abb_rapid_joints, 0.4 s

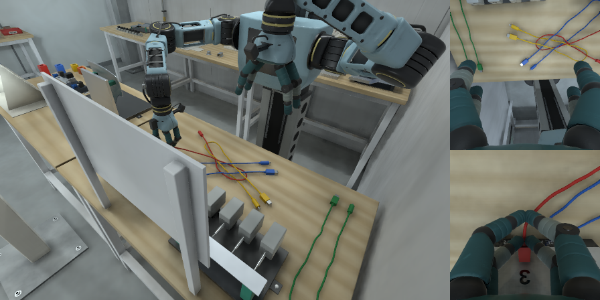R joints 91 28 -102 82 92 -78 -40, 528 -111 864, 1 0 -100, -8 100 0, 0, tips 19 -5 131, 19 6 132, -19 7 132, -19 -10 131. L joints 109 46 -77 95 -73 115 -36, 452 209 1133, 0 0 -100, 0 -100 0, 112, tips 19 66 131, 19 -66 131, -19 -66 131, -19 66 131. Torso joints 659. Base. Camera 871 444 1360, -59 -50 -64, -66 75 2
T_ROB_R: MoveAbsJ [90.8,27.6,-101.9,82.3,91.8,-78.3,-39.9], vmax, fine, tool0;
T_ROB_R: g_MoveTo 0.0;
T_ROB_R: Set_thumb [19.0,-4.6,131.4];
T_ROB_R: Set_index [18.6,6.1,132.4];
T_ROB_R: Set_middle [-18.6,7.3,132.1];
T_ROB_R: Set_ring [-18.6,-9.5,131.5];
T_ROB_L: MoveAbsJ [108.6,46.0,-76.5,95.2,-73.3,114.9,-35.5], vmax, fine, tool0;
T_ROB_L: g_MoveTo 111.7;
T_ROB_L: Set_thumb [18.6,66.1,131.0];
T_ROB_L: Set_index [18.6,-66.1,131.0];
T_ROB_L: Set_middle [-18.6,-66.1,131.0];
T_ROB_L: Set_ring [-18.6,66.2,131.0];
Set_torso [658.6];
Set_base [0.0,0.0,0.0];

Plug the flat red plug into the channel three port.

T_ROB_R: MoveAbsJ [90.7,27.4,-101.8,81.9,92.1,-78.5,-40.2], vmax, fine, tool0;
T_ROB_R: g_MoveTo 26.6;
T_ROB_R: Set_thumb [19.0,-21.0,131.4];
T_ROB_R: Set_index [18.6,22.8,130.7];
T_ROB_R: Set_middle [-18.6,24.2,130.4];
T_ROB_R: Set_ring [-18.6,-24.0,131.0];
T_ROB_L: MoveAbsJ [108.6,45.9,-76.6,95.0,-73.4,114.9,-35.6], vmax, fine, tool0;
Set_base [-0.2,0.0,0.0];
